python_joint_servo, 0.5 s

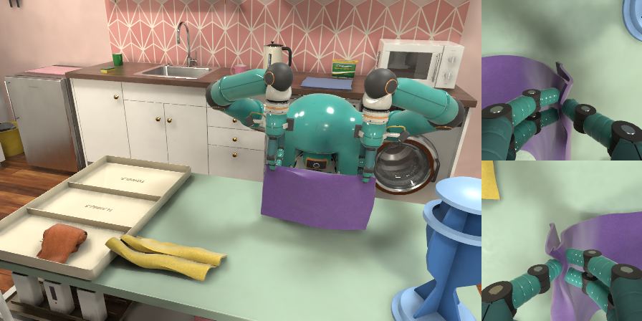R joints 148 51 -79 71 -70 107 56, 572 -95 1007, 4 0 -100, -100 2 -4, 1, tips 0 -8 143, 12 11 146, -12 9 146. L joints 147 58 -79 74 -70 108 50, 574 143 1005, 4 0 -100, 100 -2 4, 1, tips 0 8 143, 12 -10 145, -12 -9 145. Torso joints 278. Base. Camera 1436 46 1408, -88 -24 -41, -27 96 1
right.servo_j([2.578, 0.896, -1.381, 1.240, -1.215, 1.864, 0.978])
right.gripper.move(0.001)
right.move_thumb(0.000, -0.008, 0.143)
right.move_index(0.012, 0.011, 0.146)
right.move_middle(-0.012, 0.009, 0.146)
left.servo_j([2.558, 1.006, -1.382, 1.288, -1.223, 1.878, 0.880])
left.gripper.move(0.001)
left.move_thumb(0.000, 0.008, 0.143)
left.move_index(0.012, -0.010, 0.145)
left.move_middle(-0.012, -0.009, 0.145)
torso.move(0.278)
base.move(0.000, 0.000, 0.000)

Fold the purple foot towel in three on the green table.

right.servo_j([2.578, 0.897, -1.381, 1.241, -1.215, 1.864, 0.980])
right.gripper.move(0.000)
right.move_thumb(0.000, 0.011, 0.133)
right.move_index(0.012, -0.008, 0.138)
right.move_middle(-0.012, -0.007, 0.138)
left.servo_j([2.559, 1.007, -1.382, 1.289, -1.223, 1.878, 0.881])
left.gripper.move(0.000)
left.move_thumb(0.000, -0.010, 0.132)
left.move_index(0.012, 0.007, 0.137)
left.move_middle(-0.012, 0.006, 0.137)
